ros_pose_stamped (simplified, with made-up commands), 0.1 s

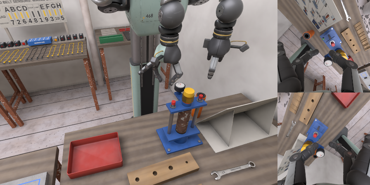R 454 -92 382, 0 0 -100, -75 -66 0, 28, tips 0 -24 145, 23 103 129, 0 21 146, -23 103 129. L 453 111 380, 0 1 -100, 76 -65 0, 28, tips 0 24 145, 23 -102 129, 0 -21 146, -23 -102 129. Base. Camera 927 -318 734, -76 19 -62, 26 96 -3
right_pose: {position: {x: 0.4536, y: -0.0915, z: 0.3822}, orientation: {x: -0.910, y: 0.414, z: 0.001, w: 0.002}}
right_gripper: {position: 0.0279}
right_thumb: {thumb_x: 0.0000, thumb_y: -0.0242, thumb_z: 0.1446}
right_index: {index_x: 0.0230, index_y: 0.1029, index_z: 0.1287}
right_middle: {middle_x: 0.0000, middle_y: 0.0214, middle_z: 0.1465}
right_ring: {ring_x: -0.0230, ring_y: 0.1029, ring_z: 0.1287}
left_pose: {position: {x: 0.4528, y: 0.1113, z: 0.3795}, orientation: {x: -0.909, y: -0.416, z: -0.002, w: 0.003}}
left_gripper: {position: 0.0276}
left_thumb: {thumb_x: 0.0000, thumb_y: 0.0239, thumb_z: 0.1447}
left_index: {index_x: 0.0230, index_y: -0.1023, index_z: 0.1293}
left_middle: {middle_x: 0.0000, middle_y: -0.0214, middle_z: 0.1463}
left_ring: {ring_x: -0.0230, ring_y: -0.1023, ring_z: 0.1293}
base: {forward: 0.0000, left: 0.0000, turn_left: 0.000}

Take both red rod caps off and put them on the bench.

right_pose: {position: {x: 0.4722, y: -0.0698, z: 0.3427}, orientation: {x: -0.884, y: 0.468, z: 0.003, w: 0.001}}
right_gripper: {position: 0.0282}
right_thumb: {thumb_x: 0.0000, thumb_y: -0.0241, thumb_z: 0.1447}
right_index: {index_x: 0.0230, index_y: 0.1034, index_z: 0.1292}
right_middle: {middle_x: 0.0000, middle_y: 0.0217, middle_z: 0.1466}
right_ring: {ring_x: -0.0230, ring_y: 0.1034, ring_z: 0.1292}
left_pose: {position: {x: 0.4697, y: 0.0860, z: 0.3410}, orientation: {x: -0.881, y: -0.474, z: -0.001, w: 0.004}}
left_gripper: {position: 0.0278}
left_thumb: {thumb_x: 0.0000, thumb_y: 0.0238, thumb_z: 0.1448}
left_middle: {middle_x: 0.0000, middle_y: -0.0216, middle_z: 0.1463}
base: {forward: 0.0001, left: -0.0002, turn_left: 0.000}
